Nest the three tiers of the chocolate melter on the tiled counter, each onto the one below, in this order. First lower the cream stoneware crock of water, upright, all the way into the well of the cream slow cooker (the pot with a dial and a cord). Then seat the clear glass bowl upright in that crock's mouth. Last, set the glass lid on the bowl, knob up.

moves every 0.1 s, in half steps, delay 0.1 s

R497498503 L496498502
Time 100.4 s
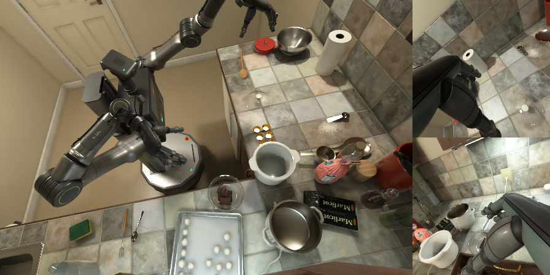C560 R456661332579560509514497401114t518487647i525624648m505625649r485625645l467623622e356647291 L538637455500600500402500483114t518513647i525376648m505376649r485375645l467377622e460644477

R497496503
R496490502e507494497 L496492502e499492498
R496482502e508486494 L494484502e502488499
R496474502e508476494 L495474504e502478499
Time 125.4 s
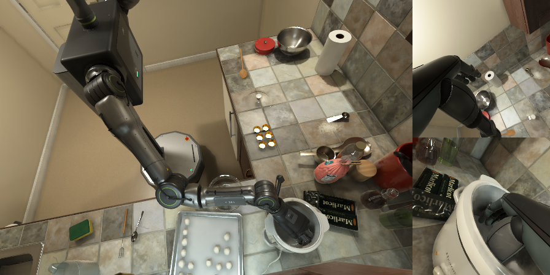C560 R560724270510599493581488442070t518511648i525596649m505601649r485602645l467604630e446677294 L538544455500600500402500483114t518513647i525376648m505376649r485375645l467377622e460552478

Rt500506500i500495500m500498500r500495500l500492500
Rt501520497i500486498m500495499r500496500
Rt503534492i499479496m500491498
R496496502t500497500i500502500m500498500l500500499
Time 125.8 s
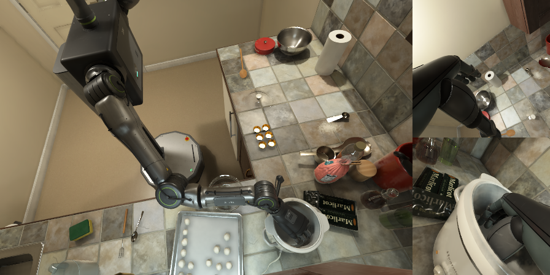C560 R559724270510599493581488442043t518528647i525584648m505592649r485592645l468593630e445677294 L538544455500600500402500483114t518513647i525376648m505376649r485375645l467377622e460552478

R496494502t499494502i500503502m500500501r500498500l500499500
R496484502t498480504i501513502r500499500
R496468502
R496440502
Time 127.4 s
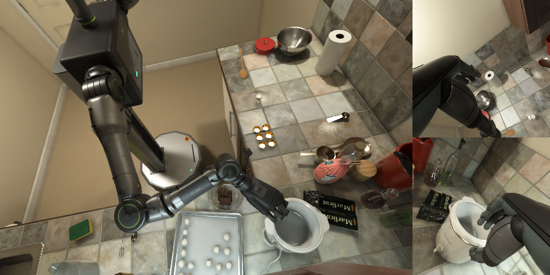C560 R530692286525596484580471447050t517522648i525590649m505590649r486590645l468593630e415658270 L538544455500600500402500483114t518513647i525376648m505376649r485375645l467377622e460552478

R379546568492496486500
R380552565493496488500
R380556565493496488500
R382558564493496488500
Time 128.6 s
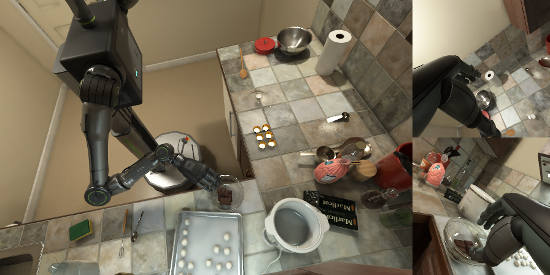C560 R477717316547584473573446458050t517522648i525590649m505590649r486590645l468593630e353701307 L538544455500600500402500483114t518513647i525376648m505376649r485375645l467377622e460552477

R487506506
hold
hold
R497498503
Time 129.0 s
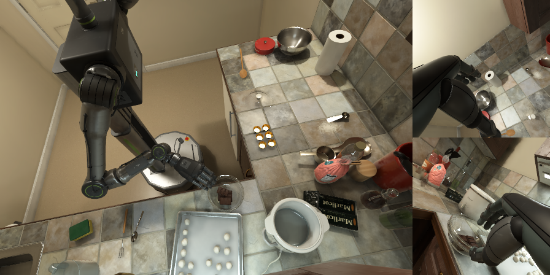C560 R475719316548583473572445458050t517522648i525590649m505590649r486590645l468593630e350701309 L538544455500600500402500483114t518513647i525376648m505376649r485375645l467377622e460552477

hold
R497498503t500501500m500499500r500499500
R498508501500498500500t500504500i500496500m500495500r500496500l500497500
R502520499t500505500r500495500
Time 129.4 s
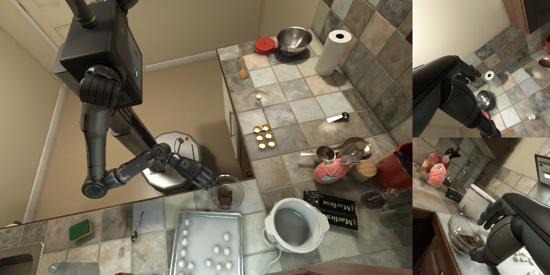C560 R475719317548583473572445458050t517522648i525590649m505589649r486590645l468593630e350701310 L538544455500600500402500483114t518513647i525376648m505376649r485375645l467377622e460552477

R504540498i500496500m500495500r500495500l499497500
R507554497t500504500i500496500m500495500r500495500l499497500
R506556498t500504500i500496500m500495500r500495500l500496500
R506544498i500496500m500495500r500495500l500496500
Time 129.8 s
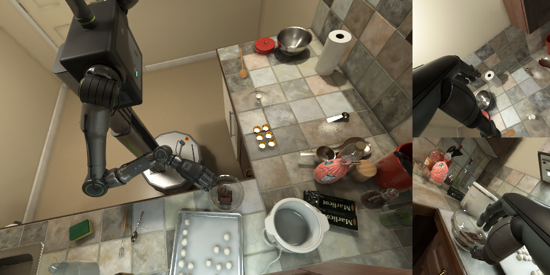C560 R476726316548584473573445459038t518527648i525584649m505583649r486583645l467589630e349704314 L538544455500600500402500483114t518513647i525376648m505376649r485375645l467377622e460552477

R502526499t500504500i500496500m500495500r500495500l500495500
Rt500504500i500496500m500495500r500495500l500495500
Rt500504500i500496500m500495500r500495500l500495500
Rt500504500i500496500m500494500r500495500l500495500
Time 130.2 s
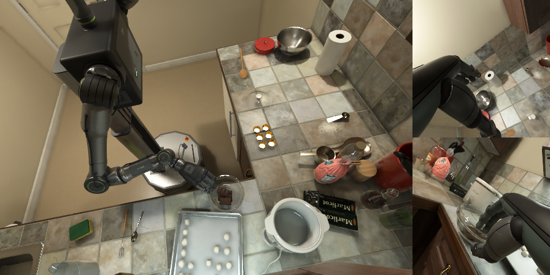C560 R477731316548584473573445459029t518531648i525580649m505577649r486578645l467584630e348705316 L538544455500600500402500483114t518513647i525376648m505376649r485375645l467377622e460552477

Rt500504500i500496500m500494500r500495500l500495500
Rt500504500i500496500m500494500r500495500l500494500
Rt500504500i500496500m500494500r500495500l500494500
Rt500504500i500496500m500494500r499500500l500494500
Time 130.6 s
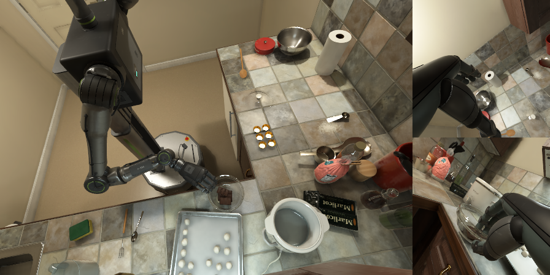C560 R477731316548584473573445459019t518536648i525575649m505570649r485573645l467577630e348704316 L538544455500600500402500483114t518513647i525376648m505376649r485375645l467377622e460552477

Rt500504500i500496500m500494500r500501499l500494500
Rt500505500i500496500m500494499l500494500
Rt500505500i500495500m500499499l500494500
Rt500505500i500495500l500494500
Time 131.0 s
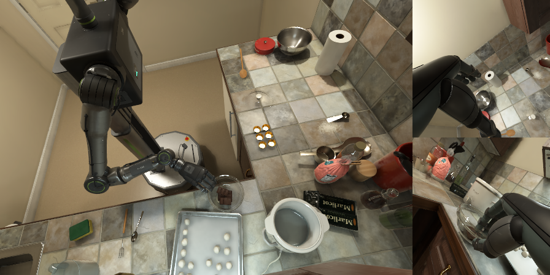C560 R477731316548583473573445459008t518541648i525570649m504564650r485573644l467569630e348704316 L538544455500600500402500483114t518513647i525376648m505376649r485375645l467377622e460552477

Rt500499500i500495500
Rt500504499i500498499m500497499l500497500
Rt501515495i499493497m501494498r500499500
Rt502525490i499489495m501492497r500498499
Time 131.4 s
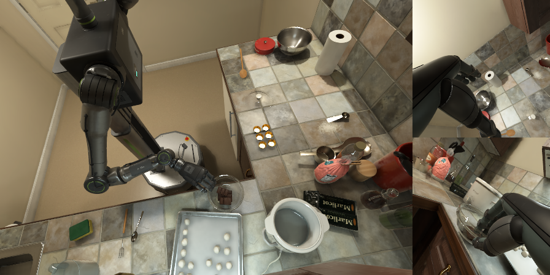C560 R477731316548584473573445459006t518542648i525567650m504565649r485573644l467564630e348704316 L538544455500600500402500483114t518513647i525376648m505376649r485375645l467377622e460552477

Rt503528489i499487495m501491496r500497499
Ri499486494m500490495l500499500
R499490503t502524490
R499478503
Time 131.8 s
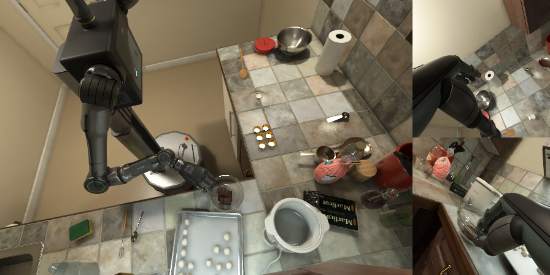C560 R477731316548584473573445459001t519546647i525567649m505565650r485572644l467563630e348704316 L538544455500600500402500483114t518513647i525376648m505376649r485375645l467377622e460552477

R505456502
R514436503
R535412505
R556400504
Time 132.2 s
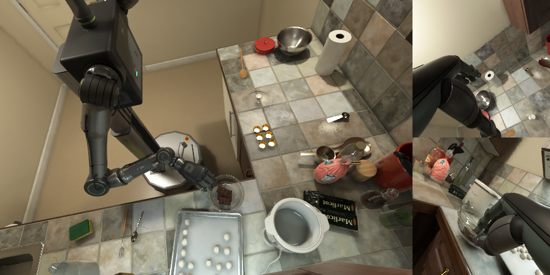C560 R478724316548584474573446458001t519547647i525568649m504564649r485572644l467562630e354703309 L538544455500600500402500483114t518513647i525376648m505376649r485375645l467377622e460552477

R576392504497502499500
R587390504497504499500
R591390504
R591390504
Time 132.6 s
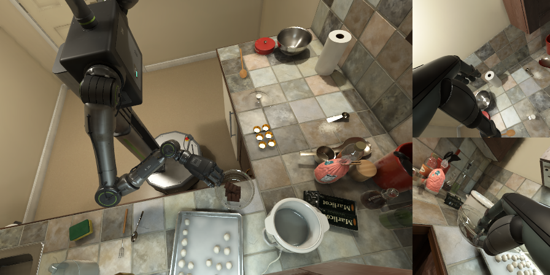C560 R492707316547584473573446457001t519547647i525568649m504564649r485572644l467562630e380699296 L538544455500600500402500483114t518513647i525376648m505376649r485375645l467377622e460552477

R592394497497502497500
R594400486498504496500t500523491i499484494
R597420462
R599442437499504498500
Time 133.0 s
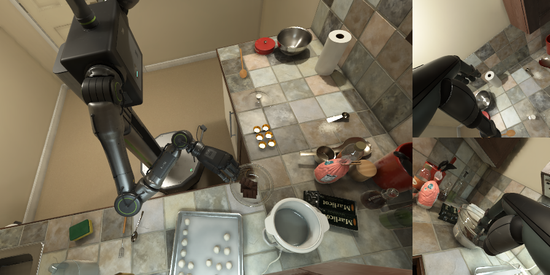C560 R508690314547584472572446457002t519547647i524568649m504564649r485572644l467562630e405688286 L538544455500600500402500483114t518513647i525376648m505376649r485375645l467377622e460552477

R597466417
R594482405497504499500
R588490401
R583494401
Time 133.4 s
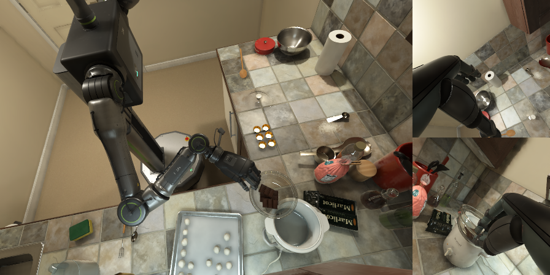C560 R526685300545584471571446455002t519547647i524568649m504564649r485572644l467562630e415673277 L538544454500600500402500483114t518513647i525376648m505376649r485375645l467377622e460552478

R575494411498502496500
R563496425
R544496446498502496500
R528496464
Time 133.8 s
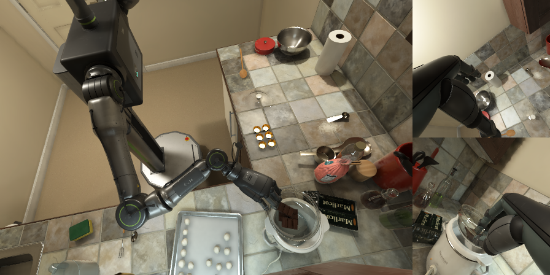C560 R538685286545585471571447454002t519547647i524568649m504564649r485572644l467562630e418667275 L538544455500600500402500483114t518513647i525376648m505376649r485375645l467377622e460552478

R512496482
hold
hold
Rt499523490r500498499
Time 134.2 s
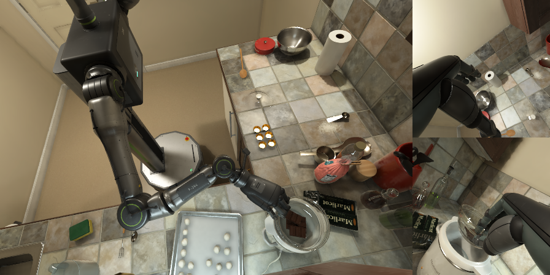C560 R542685281545584470570446454002t519547647i524568649m504564649r485572644l467562630e420666275 L538544455500600500402500483114t518513647i525376648m505376649r485375645l467377622e460552478

R497496503497500497500
hold
hold
R498500501
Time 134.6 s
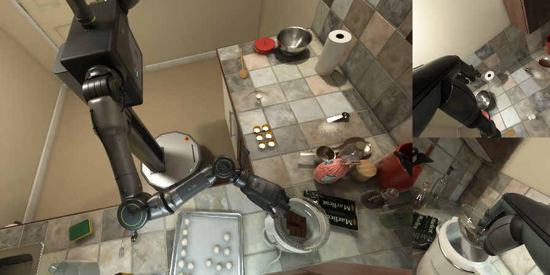C560 R542685281546584470570445454002t518547647i524568649m504564649r485572644l467562630e420667275 L538544455500600500402500483114t518513647i525376648m505376649r485375645l467377622e460552478

R498508501500500500500
R501524502501500502500
R501534502502500504500
R501542502
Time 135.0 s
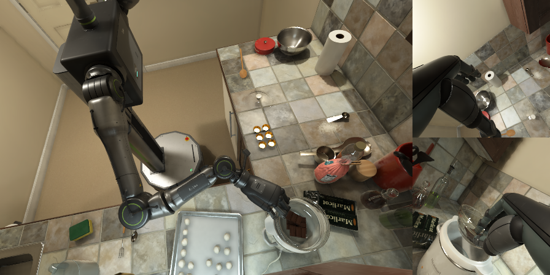C560 R543687281545584470571446454002t518547647i524568649m504564649r485572644l467562630e420668276 L538544455500600500402500483114t518513647i525376648m505376649r485375645l467377622e460552478

R499542503
R497536503500500500500
R496526502t499522491i500483493
R496516502
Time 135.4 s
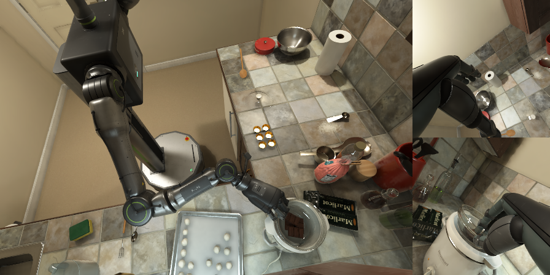C560 R543696281543586471572448453002t518547647i524568649m504564649r485572644l467562630e419675280 L538544455500600500402500483114t518513647i525376648m505376649r485375645l467377622e460552478

R496510502
R496504502
hold
hold
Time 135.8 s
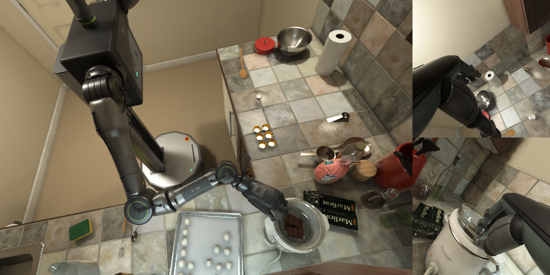C560 R543698281543586471572448453001t518546647i525567649m504564649r485572644l467562630e419676280 L538544455500600500402500483114t518513647i525376648m505376649r485375645l467377622e460552478

hold
R498498501500500500500t499517494i499488496m501493497
R500496500t499506498i500496499m501497499r500499500
Rt500499500i500501500m500501500r500501500
R502496499l500501500
R502494499t500499500r500502500l500502500
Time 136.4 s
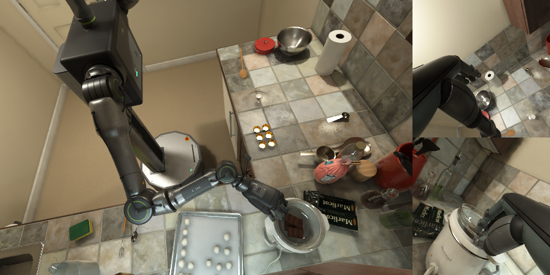C560 R543698281543586472572449453003t518545647i525568649m504564650r485572644l467562630e419676280 L538544455500600500402500483114t518513647i525376648m505376649r485375645l467377622e460552478

R502494499i500501500m500501500
Rt500498500i500503500m500503500r500503500l500504500
R500496500t500494500i500507500m500509500r500507500l500506500
Rt500493500m500509500l498511500
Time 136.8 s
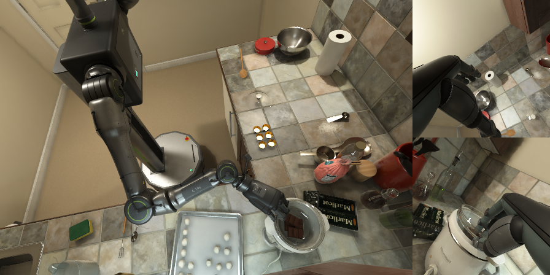C560 R544697281543586471572448453009t518542648i525570649m504567649r485575644l468566630e420676280 L538544455500600500402500483114t518513647i525376648m505376649r485375645l467377622e460552477

Rt500492500i500503500m501506500r500504501l499511500
Rt500493500r500500501l500508500
R496498502t500492501i500501500m501502500r500500501l501505500
R496488502t500488501i500504500m500505500r500504500l501506500
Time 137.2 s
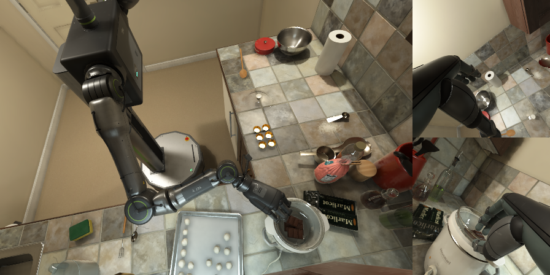C560 R544697280543586471572448453019t518538647i525575649m505574649r485580645l467577630e420676280 L538544455500600500402500483114t518513647i525376648m505376649r485375645l467377622e460552477

R495476504t500484501i500508500m500508500r500508500l500508500
R496454517498496501500t500480501i500510500m500510500r500510500l500510500
R498440536496490502500t500485500i500511500m500511500r500511500l500511500
R498454571493480503500t500493500i500511500m500511500r500510500l500510499
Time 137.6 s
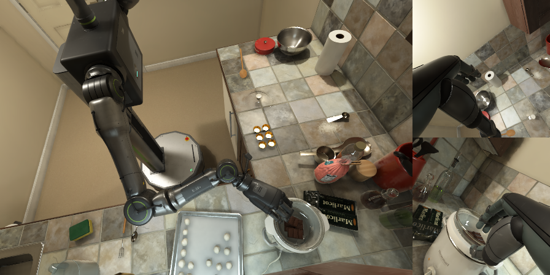C560 R544692282543585471572448454046t518520648i525584649m505584649r485588645l467587630e421672278 L538544455500600500402500483114t518513647i525376648m505376649r485375645l467377622e460552478

R497482604489470505500t500501500r500506500
R496508628488464507500r500502500
R498516636488460507500i500501500r500499500l500501500
R496520637488460507500r500498500
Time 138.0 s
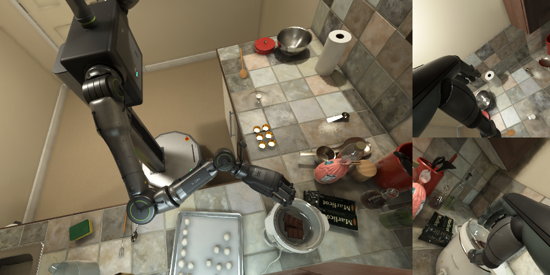C560 R544689296545585473579448468057t518518648i525593649m505593649r485596645l467595630e422676281 L538544455500600500402500483114t518513647i525376648m505376649r485375645l467377622e460552478

R496522637486458508500r500498500
R498520636486458508500
R498518636486456508500
R498520636488456507500
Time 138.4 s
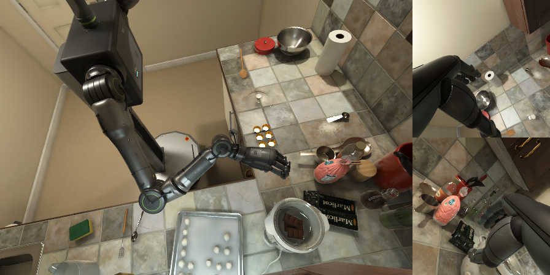C560 R544693319547585477587451493057t518518648i525593649m505593649r485594645l467596630e426689293 L538544455500600500402500483114t518513647i525376648m505376649r485375645l467377622e460552477

R498520636488456507500
R497522634486456508500
R497520634486456508500
R496520632487456510500
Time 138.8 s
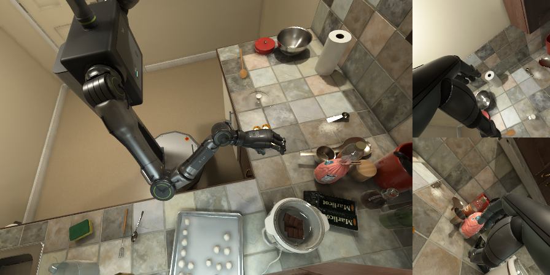C560 R545698346548586482587456523057t518519648i525593649m505593649r485594645l467596630e431703312 L538544455500600500402500483114t518513647i525376648m505376649r485375645l467377622e460552477

R499518633489456509500
R499520633487456510500
R500520635486456508500
R498520636486456508500
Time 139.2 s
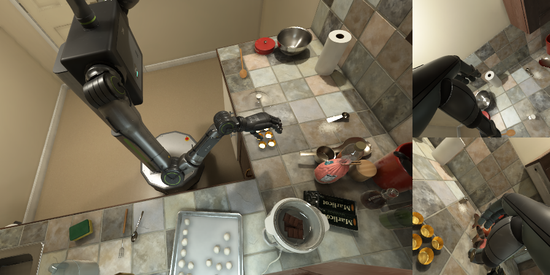C560 R545702369547587487580464548057t518519648i525593649m505593649r485594645l467596630e438709330 L538544455500600500402500483114t518513647i525376648m505376649r485375645l467377622e460552477

R498520636488456507500
R498518636489458509500
R498520636489458509500
R498520636487458510500
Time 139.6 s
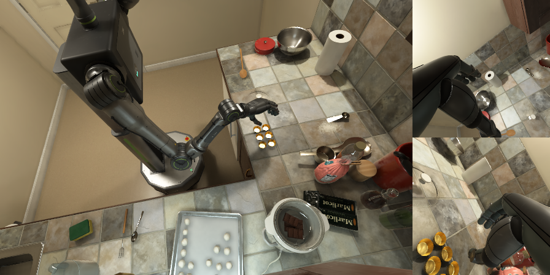C560 R545705389546588492568471568057t518519648i525593649m505593649r485594645l467596630e442712345 L538544455500600500402500483114t518513647i525376648m505376649r485375645l467377622e460552477

R498522636486460508500
R499526633488460507500
R499530633488460507500
R498538632488460507500
